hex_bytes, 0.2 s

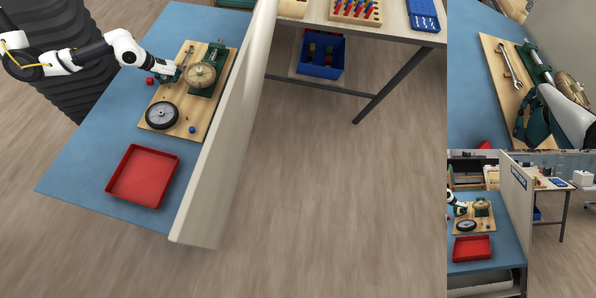R -235 639 645, 0 100 0, 91 0 40, 8, tips 17 30 107, 18 61 108, 6 45 62, -10 43 56, -22 42 51. Base. Camera 647, -2 89 45, 100 2 0

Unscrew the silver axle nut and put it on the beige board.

800800800800800800C6F7FA7D57F07EE8528058007FE8458047F18417F57FE826800800800
